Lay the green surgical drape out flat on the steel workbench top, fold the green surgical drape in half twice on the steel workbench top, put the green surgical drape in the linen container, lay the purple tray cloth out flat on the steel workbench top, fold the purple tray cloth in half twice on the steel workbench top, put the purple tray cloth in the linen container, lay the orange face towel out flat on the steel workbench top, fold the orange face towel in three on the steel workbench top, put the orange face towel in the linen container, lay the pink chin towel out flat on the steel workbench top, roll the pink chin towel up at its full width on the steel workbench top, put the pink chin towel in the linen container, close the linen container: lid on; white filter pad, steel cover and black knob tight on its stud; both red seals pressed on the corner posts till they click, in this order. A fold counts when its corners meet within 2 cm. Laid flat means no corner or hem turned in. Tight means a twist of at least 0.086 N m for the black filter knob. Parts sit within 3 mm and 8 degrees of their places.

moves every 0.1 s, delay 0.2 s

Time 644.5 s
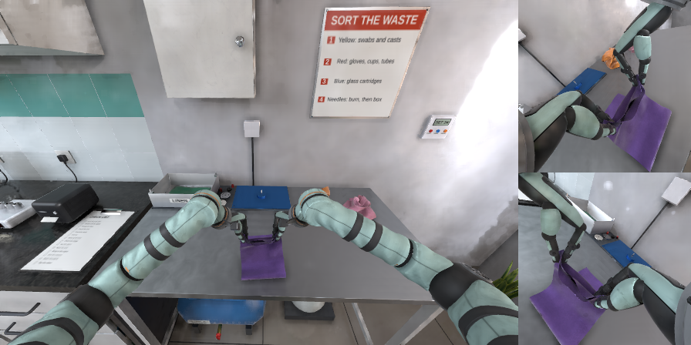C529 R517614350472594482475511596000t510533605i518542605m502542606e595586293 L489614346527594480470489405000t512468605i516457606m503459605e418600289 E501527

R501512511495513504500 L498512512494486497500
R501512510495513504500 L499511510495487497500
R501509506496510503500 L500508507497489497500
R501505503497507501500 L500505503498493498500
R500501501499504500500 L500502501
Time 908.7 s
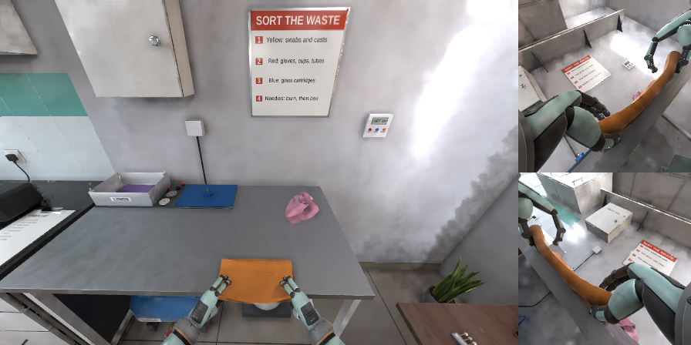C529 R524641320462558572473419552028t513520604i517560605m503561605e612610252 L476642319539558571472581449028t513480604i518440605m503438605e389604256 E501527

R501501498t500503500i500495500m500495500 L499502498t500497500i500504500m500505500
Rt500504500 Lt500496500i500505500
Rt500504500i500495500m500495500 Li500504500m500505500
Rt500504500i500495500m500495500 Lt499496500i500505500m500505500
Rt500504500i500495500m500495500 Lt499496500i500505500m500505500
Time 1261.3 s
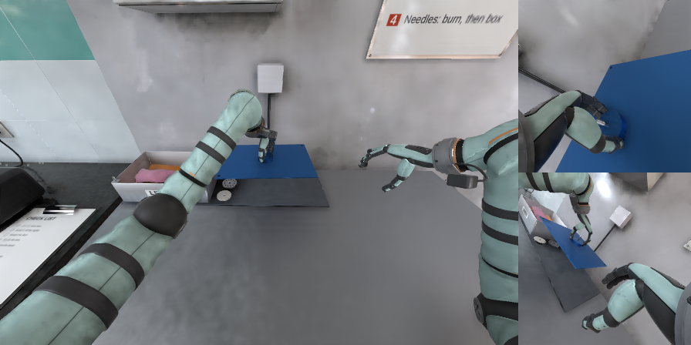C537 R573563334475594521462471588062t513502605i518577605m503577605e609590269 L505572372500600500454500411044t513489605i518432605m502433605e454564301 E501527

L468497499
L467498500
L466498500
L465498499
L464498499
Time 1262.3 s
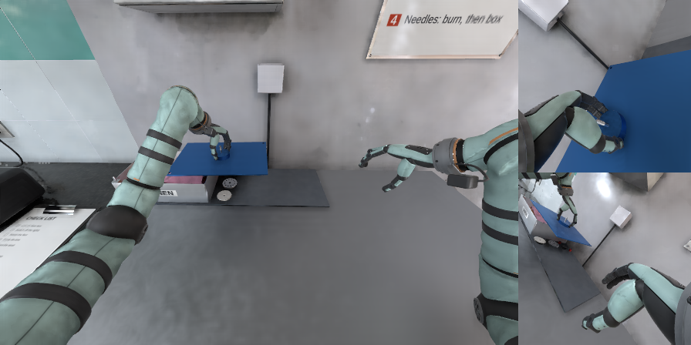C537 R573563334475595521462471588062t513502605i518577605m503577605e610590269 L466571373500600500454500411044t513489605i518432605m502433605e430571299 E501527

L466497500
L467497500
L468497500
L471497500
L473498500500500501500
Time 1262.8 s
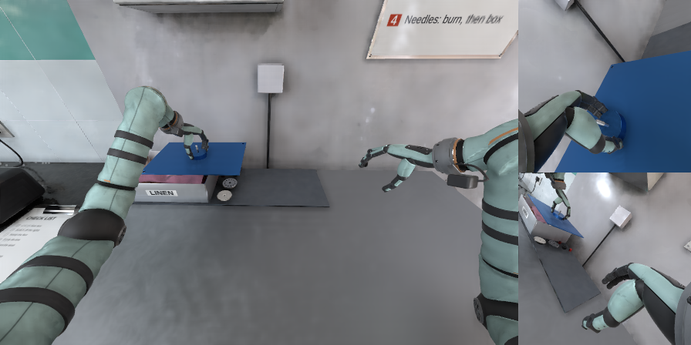C537 R573563334475595521462471588062t513502605i518577605m503577605e610590269 L447571374500600500454500411044t512489605i518432605m503432606e421570297 E501527

L476498500
L479498501
L481499501t504469491m501511497
L481500500
L482502500
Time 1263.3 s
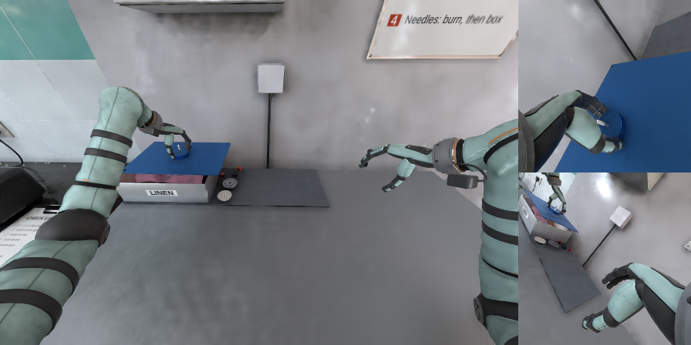C537 R573563334475595521462471588062t513502605i518577605m503577605e610590269 L435571375500600500453499412044t512489605i518432605m504432606e417568296 E501527

L484503500
L485504500
L487504501
L491502500
L494500499
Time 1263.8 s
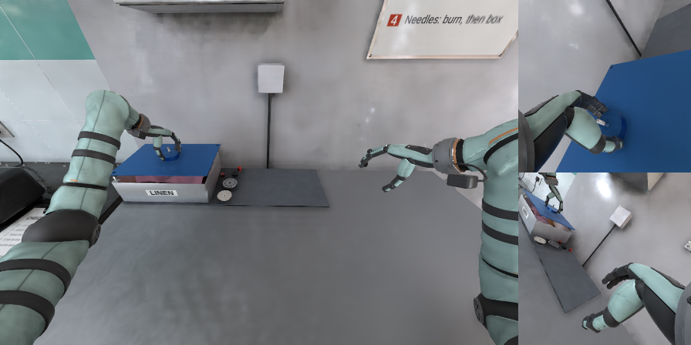C537 R573563334475595521462471588062t513502605i518577605m503577605e610590269 L424574376500600500453499412044t513489604i518432605m504432605e413568294 E501527

L497499498
hold
hold
hold
hold
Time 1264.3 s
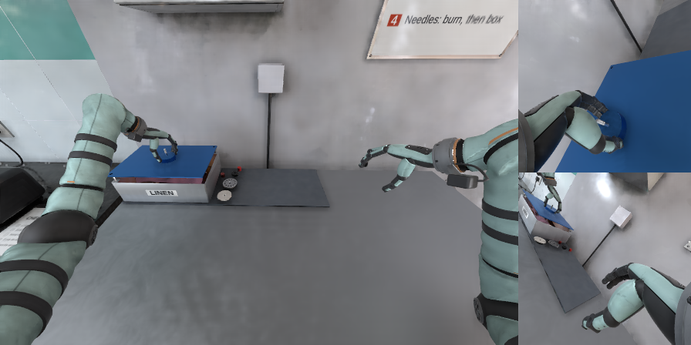C537 R573563334475595521462471588062t513502605i518577605m503577605e610590269 L422576377499600500453499411044t513489604i518432605m504432605e412568294 E501527

hold
L502497498
hold
hold
hold
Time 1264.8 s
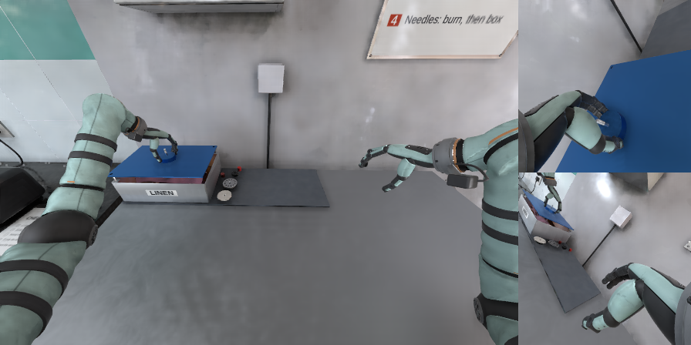C537 R573563334475595521462471588062t513502605i518577605m503577605e610590269 L422576377499600500454499411044t513489604i518432605m504432605e413568294 E501527

hold
L500498498
L500499498
L501501498
L501501498
L500501498
L500501498
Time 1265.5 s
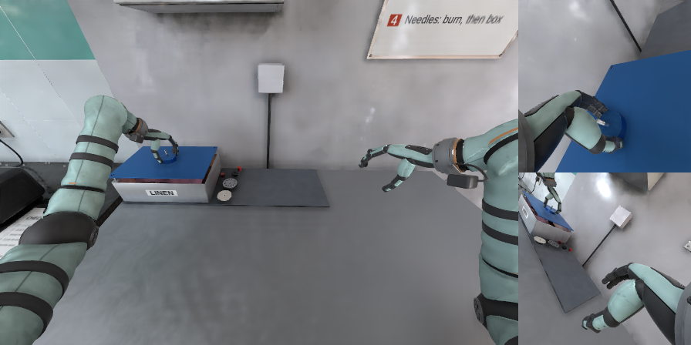C537 R573563334475595521462471588062t513502605i518577605m503577605e610590269 L422577377499600500454499411044t513489604i518432605m504432605e412569294 E501527

L501501498
L501502498
L501502498
L500501498
L500501499
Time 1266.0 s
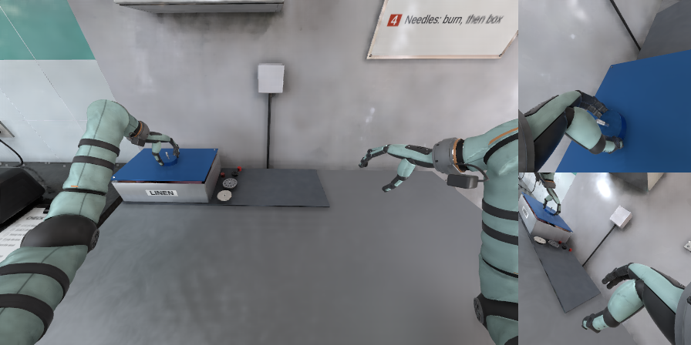C537 R573563334475595521462471588062t513502605i518577605m503577605e610590269 L423579377499600500454499411044t513489604i518432605m504432605e412570293 E501527

L500501499
L500501498t504469492
L501501498
L501500498
L500499498
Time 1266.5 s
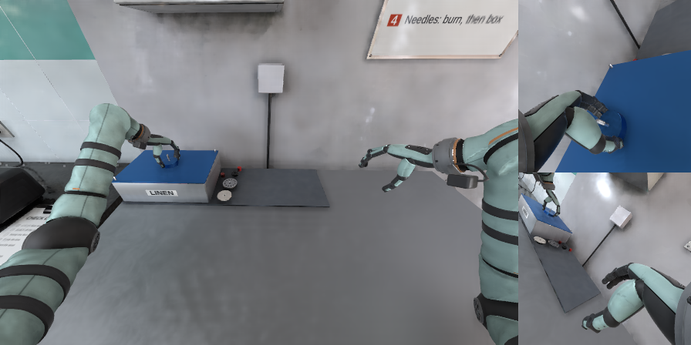C537 R573563334475595521462471588062t513502605i518577605m503577605e610590269 L423582377499600500453499411044t514489605i518432605m504433605e412572293 E501527

hold
L500497498
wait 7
L500499499t502476495i498516497m501508498
Lt501492499i499506499m500503499
Lt500501500i500499500m500499500
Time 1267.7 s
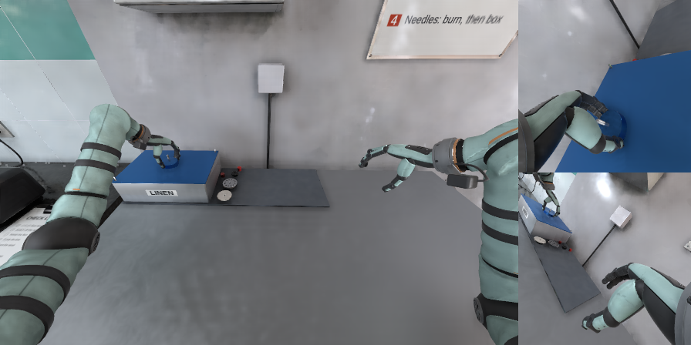C537 R573563334475595521462471588062t513502605i518577605m503577605e610590269 L422582377499600500453499412044t514489605i518432605m504433605e412572293 E501527

Lt500501500i500499500m500499500
L500498498i500499500m500499500
Lt500501500i500499500m500498500
Lt500504500i500495500m500495500
Lt500511499i500488500m500489500
Lt500510500
Lt499506500i500495500m500495500
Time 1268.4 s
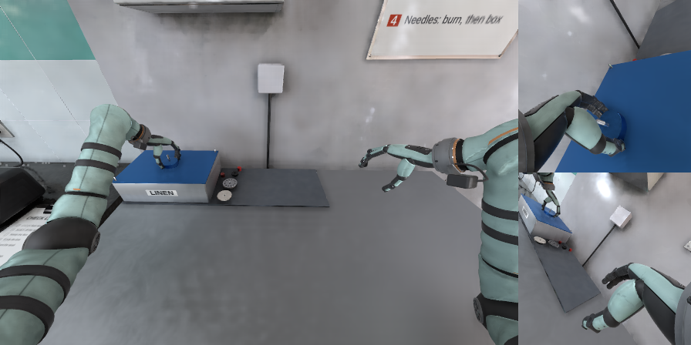C537 R573563334475595521462471588062t513502605i518577605m503577605e610590269 L423582377499600500454499411053t513493605i518428605m504428605e412572293 E501527

Lt499501500i500501500
Lm500501500
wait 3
L500490498
L501481498500501500500
L505477497500503499500
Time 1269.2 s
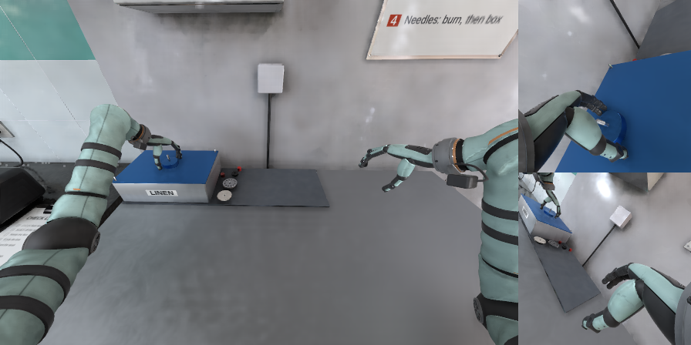C537 R573563334475595521462471588062t513502605i518577605m503577605e610590269 L423581377499600500454499411067t513500604i518421605m504421605e412572293 E501527

L510477494500504499500
L524481489501506500500
L537487484501508500500t500499500
L542493482500509499500
L543497482499510499500
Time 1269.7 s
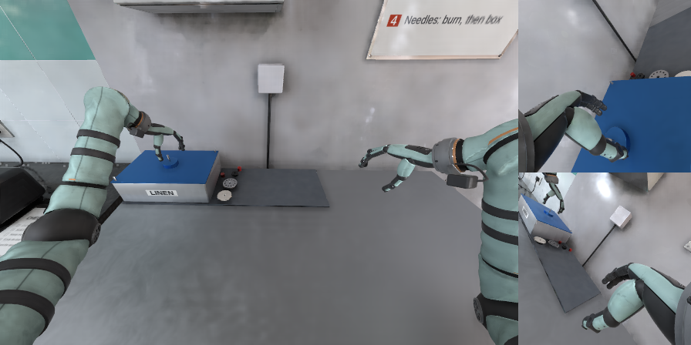C537 R573563334475595521462471588062t513502605i518577605m503577605e610590269 L430571374499600501447500415067t513500604i518421605m504421605e414567295 E501527

L544500481499510499500i500501500m500501500
L544501480500511499500t500499500
L543503479500511500500e516511502
L541506480499511500500i500501500m500501500e517511502
L536507483499511499500e515510502
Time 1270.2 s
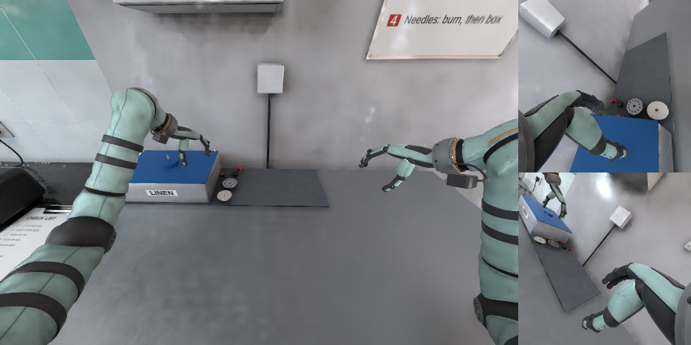C537 R573563334475595521462471588062t513502605i518577605m503577605e610590269 L457571363500600501430500428065t513499604i518422605m504422605e420574295 E501527

L529510487500511499500e514510501
L520517491500508499500e511514497
L512525494500504500500e509518494
L506531496499502500500e507522492
L502532498
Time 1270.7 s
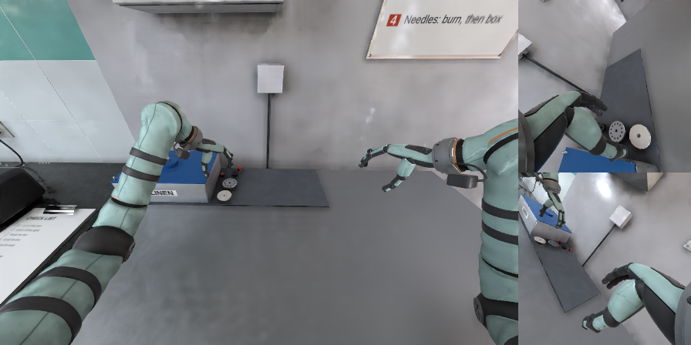C537 R573563334475595521462471588062t513502605i518577605m503577605e610590269 L471578358500600500420500440064t513499604i518422605m504423605e425579295 E501527

L500530498
L499526498
L499518498
L499509499
L499503499
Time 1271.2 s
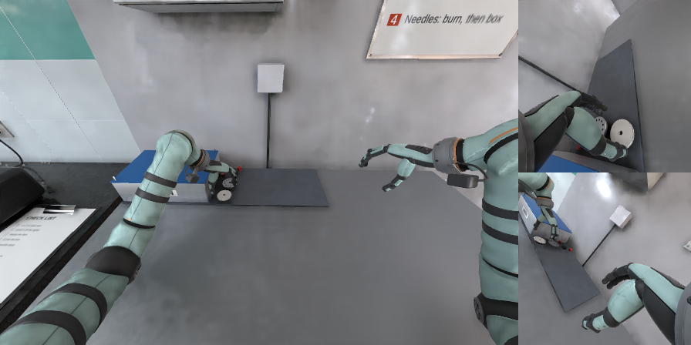C537 R573562334475595521462471588062t513502605i518577605m503577605e610590269 L472595357500600499419500441064t513499604i518422605m504423605e427590290 E501527

L500500499
hold
hold
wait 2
L498498499
hold
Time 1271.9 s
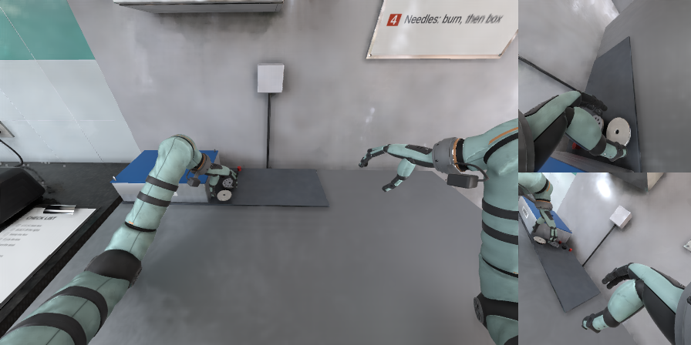C537 R573563334475595521462471588062t513502605i518577605m503577605e610590269 L472597357500600500419500441064t513499604i518422605m504423605e427592289 E501527

hold
hold
Le496496501
Le482488502
L499498499e473481502
Le472477502
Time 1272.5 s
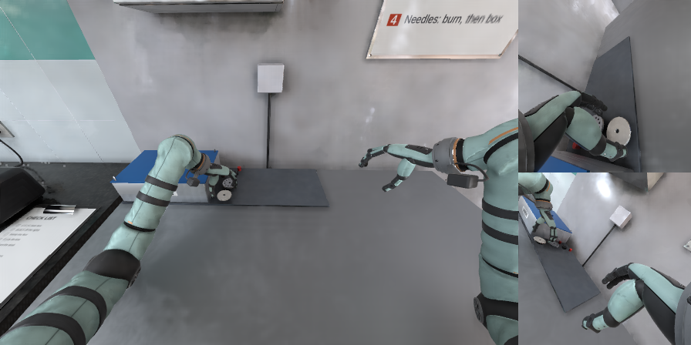C537 R573563334475595521462471588062t513502605i518577605m503577605e610590269 L472597357500600500419500441064t513499604i518422605m504423605e426591289 E501527

Le474474502
Le478474502
Le487483501
hold
hold
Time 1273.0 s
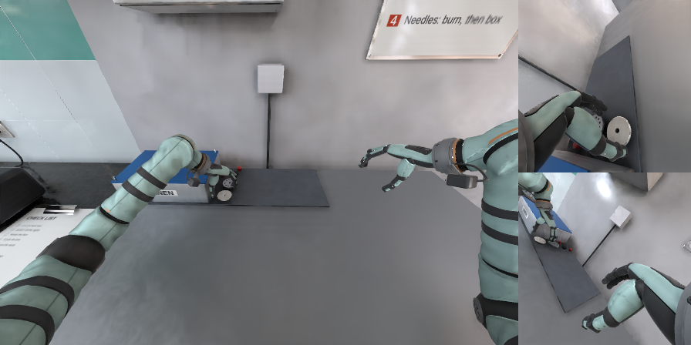C537 R573563334475595521462471588062t513502605i518577605m503577605e610590269 L472597357499600500419499441064t513499604i518422605m504423605e412579290 E501527

hold
L499499499
L499500499
L499502499
L500503499
L500504499
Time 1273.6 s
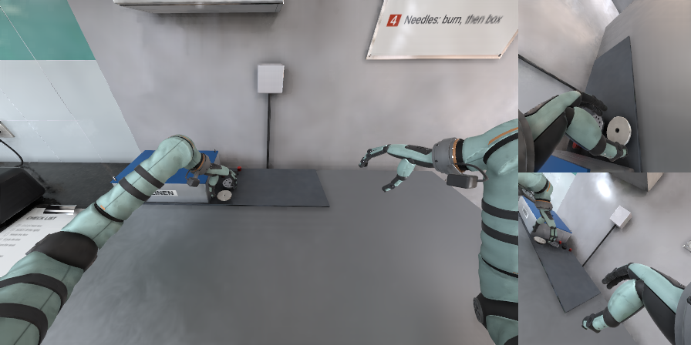C537 R573563334475595521462471588062t513502605i518577605m503577605e610590269 L471597357500600500419500441064t513499604i518422605m504423605e411577290 E501527

L500504499
L500504499
L499504499t500499500i500501500m500501500
L499504499
L499504499
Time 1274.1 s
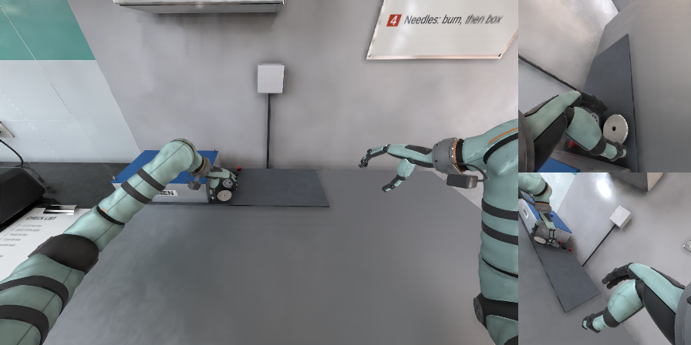C537 R573563334475595521462471588062t513502605i518577605m503577605e610590269 L471600357500600500419500441064t513499604i518422605m504423605e411579289 E501527

L499504499
L500502499
L500501499
hold
hold
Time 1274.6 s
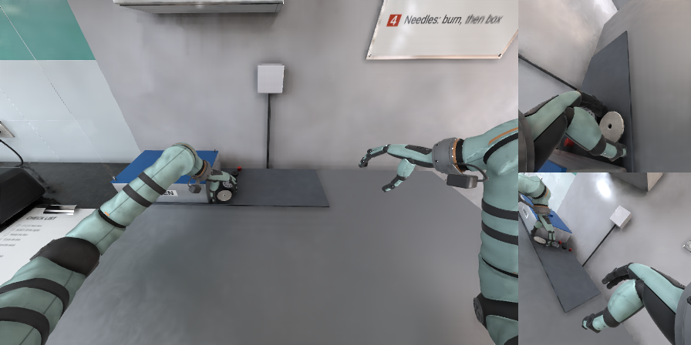C537 R573563334475595521462471588062t513502605i518577605m503577605e610590269 L471603358500600500419500441062t513498604i518423605m504423605e411581289 E501527

Lt500498500i500501500m500502500
Lt500494500i500505500m500505500
hold
Lt500494500i500505500m500505500
Lt500495500i500505500m500505500
Lt500495500i500505500m500505500
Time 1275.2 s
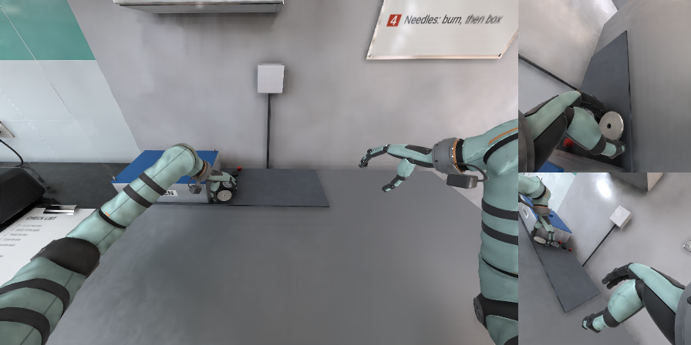C537 R573563334475595521462471588062t513502605i518577605m503577605e610590269 L471603358500600500419500441053t513493604i518427605m504428605e411581289 E501527

Lt500495500i500505500m500505500
Lt500501500i500502500m500502500
Lt500496500
Lt500491499i499504499m500502499
hold
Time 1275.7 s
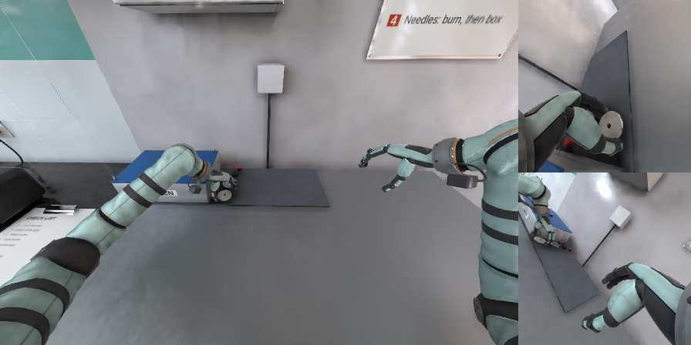C537 R573563334475595521462471588062t513502605i518577605m503577605e610590269 L471603358500600500419500441046t513491604i518432605m504432606e411581289 E501527

Lt501491499i500505499m500503499
Li500506500m500504500
hold
hold
L499496499
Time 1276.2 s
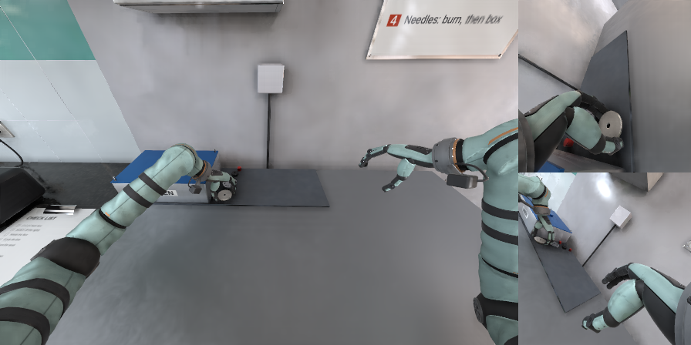C537 R573563334475595521462471588062t513502605i518577605m503577605e610590269 L471603358500600500419500441044t513489604i518432605m503432605e411581289 E501527

L499494498
L500489498
L500484499
L499477499
L500470499
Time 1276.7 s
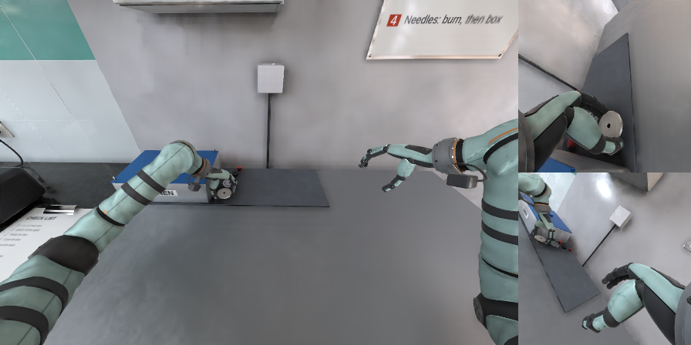C537 R573563334475595521462471588062t513502605i518577605m503577605e610590269 L471600357500600500419500441044t513489604i518433605m503432606e411580289 E501527

L500466499t499491499
L500464499
L499467499500499500500
L497471500500498500500
L489476503500496499500
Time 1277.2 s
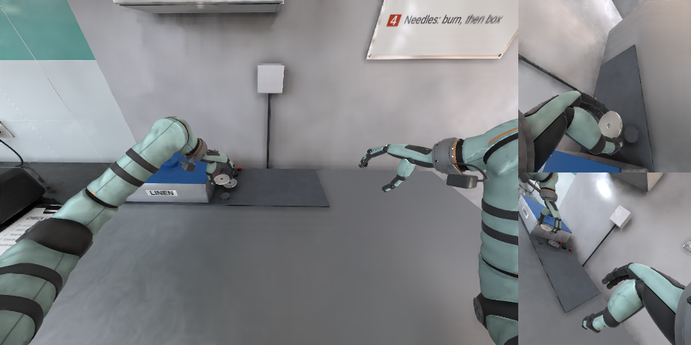C537 R573563334475595521462471588062t513502605i518577605m503577605e610590269 L471582358500600500420500440044t512489604i518433605m503432606e410568293 E501527

L479479507500493499500
L471483510500492500500
L466485512500492501500
L466490513500492500500
L468495512501492500500
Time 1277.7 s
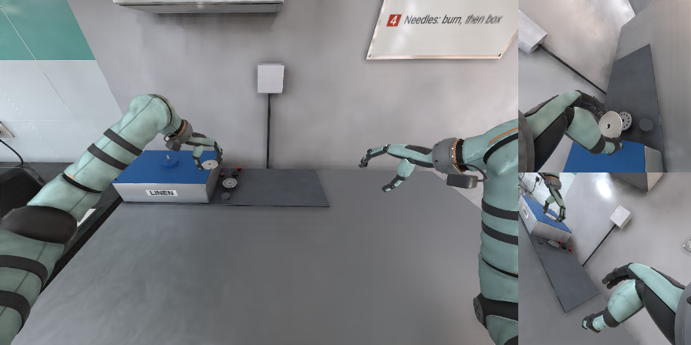C537 R573563334475595521462471588062t513502605i518577605m503577605e610590269 L459572362500600499427500431044t512489604i518433605m503432606e407560293 E501527

L470497511501493500500t501491500m500504499
L471498511500493500500
L471500510500493501500
L471500510500494501500
L471499510501494500500
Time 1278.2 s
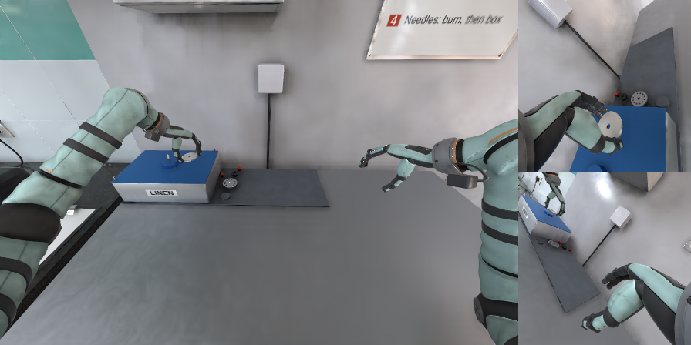C537 R573563334475595521462471588062t513502605i518577605m503577605e610590269 L444571369501600499437500423044t512489605i518433605m503433605e404559291 E501527

L472499510501493500500
L472500510500493501500
L472499510500494501500
L478498507501495500500
L486499504501496500500
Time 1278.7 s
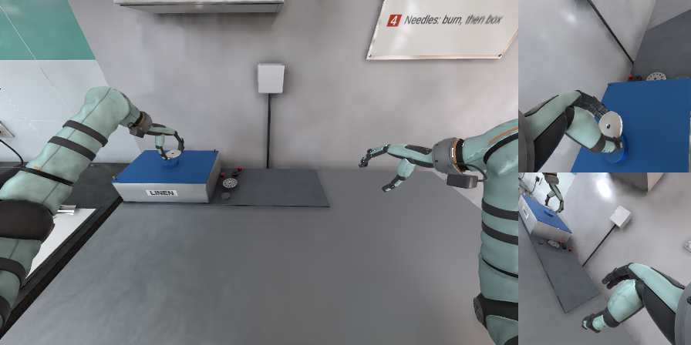C537 R573563334475595521462471588062t513502605i518577605m503577605e610590269 L426572375501600499447500415044t512489605i518433605m503433605e402556290 E501527

L493499501
hold
hold
hold
hold
hold
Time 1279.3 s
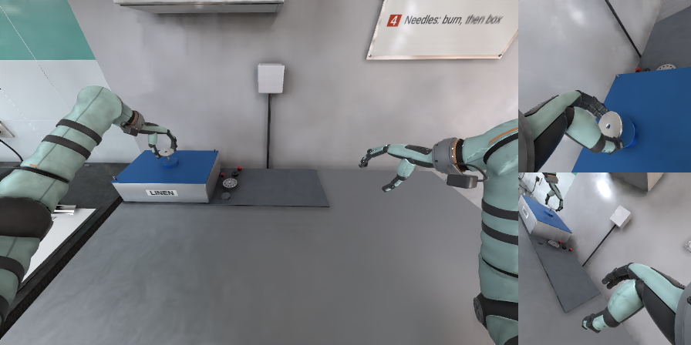C537 R573563334475595521462471588062t513502605i518577605m503577605e610590269 L423572377501600500450500413044t512489605i518433605m503433605e402555290 E501527

L501499499
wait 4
L500499498
L500500498
L500502499
L500503499
L501503498
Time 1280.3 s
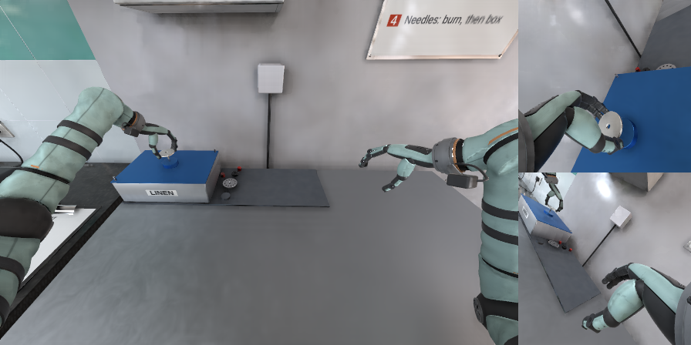C537 R573563334475595521462471588062t513502605i518577605m503577605e610590269 L423573377501600500450500413044t512489605i518433605m503433605e402556290 E501527

L501503498
L500502498
L500502499
L500503499
L500503499
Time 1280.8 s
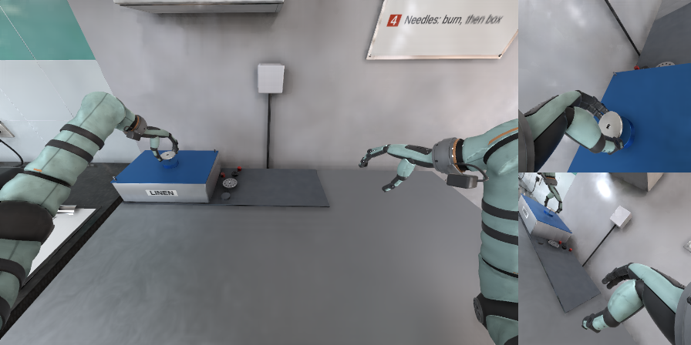C537 R573563334475595521462471588062t513502605i518577605m503577605e610590269 L423575377501600500450500413044t512489605i518433605m503433605e402557290 E501527

L500503499
L500503498
L500503499
L500503499
L500503498
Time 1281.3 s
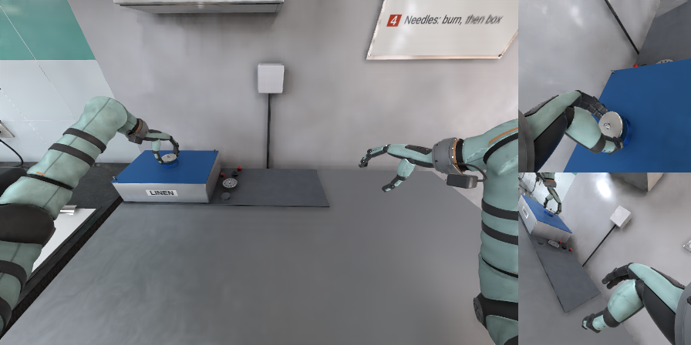C537 R573563334475595521462471588062t513502605i518577605m503577605e610590269 L423577377501600500450500413044t513489605i518433605m503433605e402559290 E501527

L500503498
L500502498
L501502499
L501501499
L500498499
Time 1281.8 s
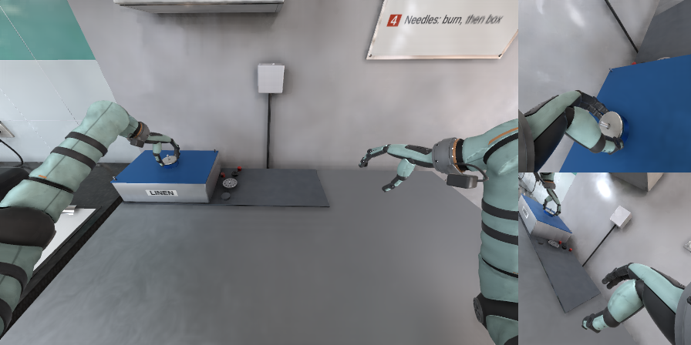C537 R573563334475595521462471588062t513502605i518577605m503577605e610590269 L423580377501600500450500413044t513489605i518433605m503433605e401560289 E501527

L500498499
hold
hold
hold
hold
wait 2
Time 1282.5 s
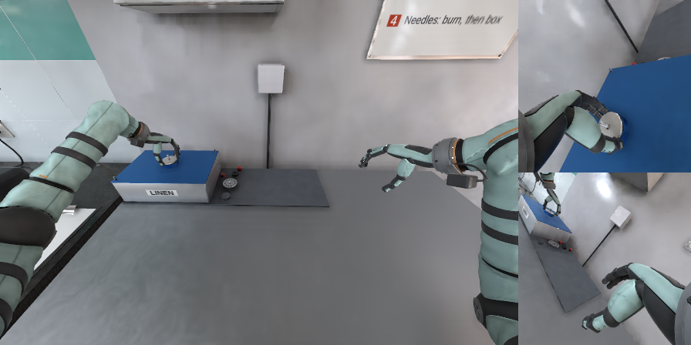C537 R573563334475595521462471588062t513502605i518577605m503577605e610590269 L423580377501600500450500413043t512489605i518434605m503433605e402560289 E501527

Lt501492499i499503500m501502500
Lt501496500i500501500m500501500
Lt500501500i500499500m500499500
hold
Lt500502500i500498500m500498500
Lt500502500i500498500m500498500
Lt500504500i500496500m500496500
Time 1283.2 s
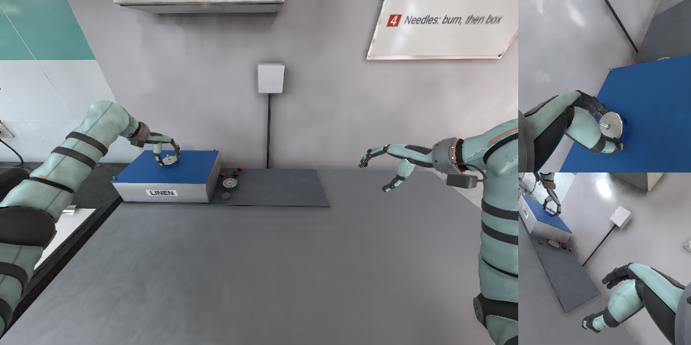C537 R573563334475595521462471588062t513502605i518577605m503577605e610590269 L423580377501600500450500413046t512491605i518432605m503432605e402560289 E501527

Lt500509500i500491500m500491500
Li500491500m500491500
hold
hold
hold
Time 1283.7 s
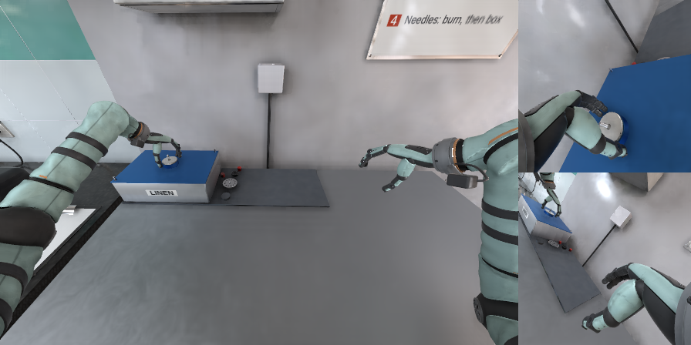C537 R573563334475595521462471588062t513502605i518577605m503577605e610590269 L423580377501600500450500413064t512499605i518423606m503423605e402560289 E501527

L500493498
L500487498
L500483498
L502481498
L514483497500502500500
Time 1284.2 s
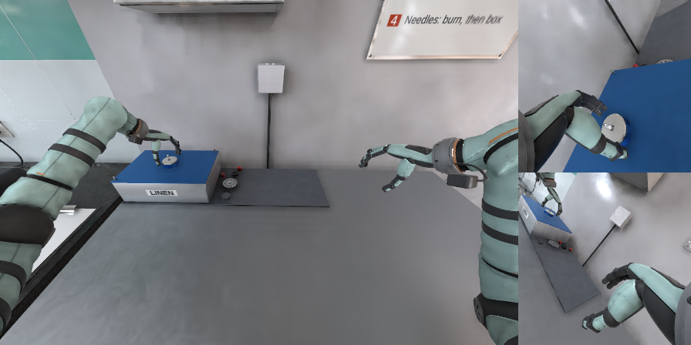C537 R573563334475595521462471588062t513502605i518577605m503577605e610590269 L423577377501600500450500413066t512501605i518422606m503421605e402559290 E501527

L527488496500504501500
L536493495500504501500
L542496495500504500500
L544497495500504500500
L544499495500504500500
